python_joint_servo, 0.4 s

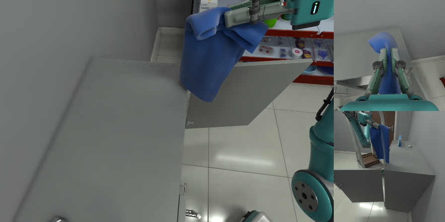R joints 34 43 107 62 -101 151, 943 -191 1184, 74 55 -40, 60 -80 0, 8. Camera 779 86 1369, 39 -26 -88, -61 -79 -4
arm.servo_j([0.595, 0.742, 1.867, 1.080, -1.760, 2.631])
arm.gripper.move(0.008)

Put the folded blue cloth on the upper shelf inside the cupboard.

arm.servo_j([0.668, 0.610, 1.909, 1.036, -1.700, 2.567])
arm.gripper.move(0.004)
